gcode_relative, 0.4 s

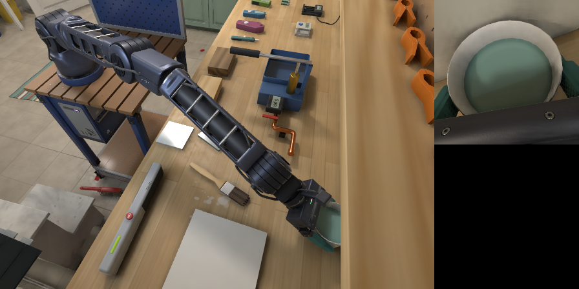R 603 1040 43, 14 82 -56, 99 -17 0, 97. Camera 872 833 637, -58 -19 -79, -30 95 -1

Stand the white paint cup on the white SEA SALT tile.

G91 G1 X-1.4 Y-4.3 Z34.9 A0.0 B0.0 C0.0 S84.0
